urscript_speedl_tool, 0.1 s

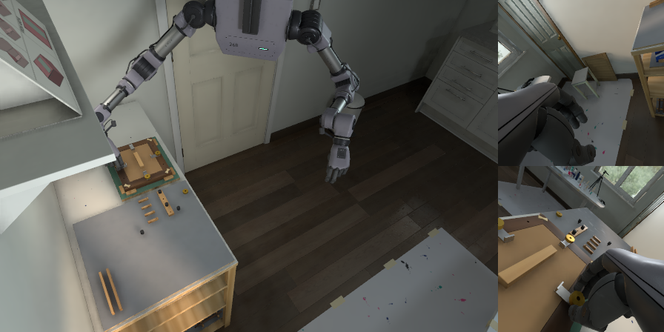R -513 1079 958, 3 100 -2, 66 -3 -75, 18, tips 15 31 124, 22 65 125, 5 63 125, -11 40 63, -27 38 57. L 403 940 839, -1 100 0, 14 1 99, 34, tips 15 -23 124, 23 -71 125, 5 -71 125, -11 -40 66, -27 -38 60. Base. Camera 1142, 6 73 68, 100 -8 0

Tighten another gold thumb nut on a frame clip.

speedl(in_tool([0.012, -0.002, 0.002, 0.06, -0.12, 1.68]), a=5) # right
rq_move(248) # right
set_thumb([0.000, 0.000, 0.000]) # right
set_index([0.000, 0.000, 0.000]) # right
set_middle([0.000, 0.000, 0.000]) # right
set_ring([0.000, -0.003, -0.012]) # right
set_little([-0.001, 0.000, -0.015]) # right
speedl(in_tool([0.000, 0.000, 0.000, 0.00, 0.00, 0.00]), a=5) # left
rq_move(165) # left
set_thumb([0.000, 0.000, 0.000]) # left
set_index([0.000, 0.000, 0.000]) # left
set_middle([0.000, 0.000, 0.000]) # left
set_ring([0.000, 0.000, 0.000]) # left
set_little([0.000, 0.000, 0.000]) # left
set_base([0.000, 0.000, 0.00])
